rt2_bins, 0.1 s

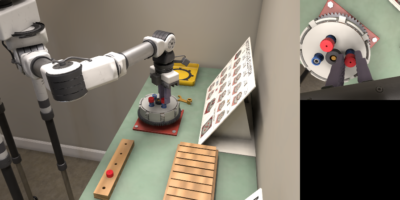R 700 87 117, 1 1 -100, 76 -64 0, 20. Base. Camera 895 -813 685, -23 82 -53, 97 25 -3

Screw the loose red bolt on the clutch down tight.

0 128 128 128 128 128 83 255 128 128 128
